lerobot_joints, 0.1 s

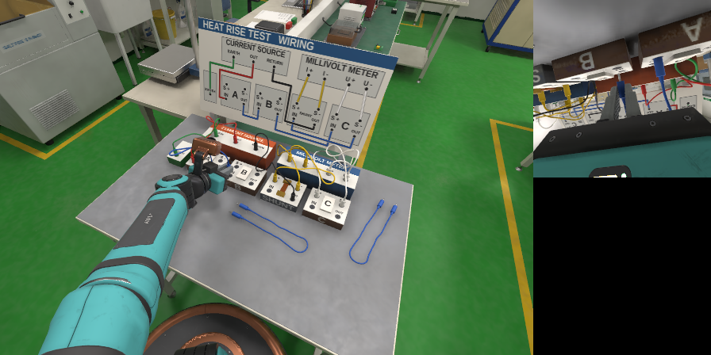R joints -21 -18 139 -91 34 109, 581 65 877, 86 -27 -42, 30 95 0, 12. Camera 67 -167 1484, 64 13 -76, 21 -98 2
{"j1.pos": -21.0, "j2.pos": -18.2, "j3.pos": 139.4, "j4.pos": -90.5, "j5.pos": 34.4, "j6.pos": 109.4, "grip.pos": 11}

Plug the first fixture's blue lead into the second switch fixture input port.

{"j1.pos": -21.0, "j2.pos": -17.8, "j3.pos": 140.2, "j4.pos": -92.2, "j5.pos": 34.4, "j6.pos": 111.5, "grip.pos": 0}
